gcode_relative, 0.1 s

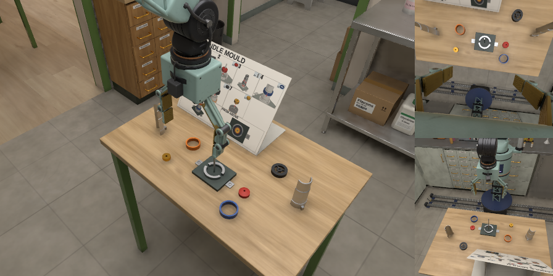R 806 4 267, -2 1 -100, 0 -100 -1, 176. Camera 354 -473 897, 53 49 -69, 68 -73 0

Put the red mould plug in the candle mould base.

G91 G1 X0.0 Y0.1 Z0.0 A0.0 B0.0 C0.0 S176.0
